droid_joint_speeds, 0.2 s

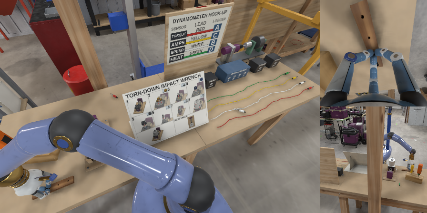R joints -47 56 27 74 -27 56 -57, 329 504 28, 0 -1 -100, -71 70 -1, 5, tips 0 -9 146, 10 6 146, -9 5 146. Torso joints 592. Base. Camera 11 121 732, 59 -25 -77, -39 -92 0

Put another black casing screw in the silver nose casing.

[0.03, -0.03, 0.02, 0.03, 0.01, -0.02, -0.01, 1.00, 0.000, 0.000, 0.000, 0.000, 0.000, 0.000, 0.000, 0.000, 0.000, 0.000, 0.000, 0.000, 0.00]
